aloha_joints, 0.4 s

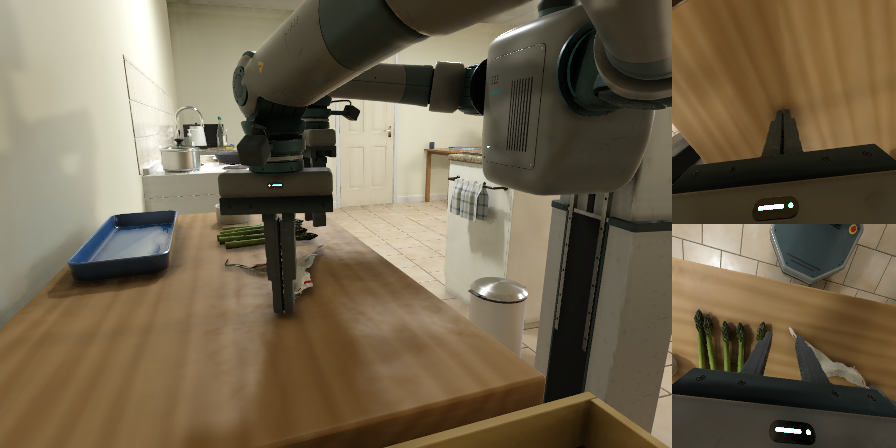R joints 97 19 -96 112 -86 84 -101, 502 -9 61, 0 0 -100, -24 97 0, 43. L joints 101 49 -110 112 92 -77 -31, 559 269 18, 0 0 -100, 100 -6 0, 2. Torso joints 674. Base. Camera 539 742 235, -10 -96 -24, -99 11 -2
[1.760, 0.852, -1.917, 1.961, 1.608, -1.337, -0.548, 0.01, 1.694, 0.326, -1.683, 1.963, -1.493, 1.461, -1.761, 0.34, 0.674, 0.000, 0.000, 0.000]

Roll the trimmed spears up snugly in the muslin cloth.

[1.760, 0.852, -1.917, 1.961, 1.608, -1.337, -0.547, 0.02, 1.701, 0.310, -1.683, 1.934, -1.480, 1.462, -1.445, 0.39, 0.674, 0.000, 0.000, 0.000]
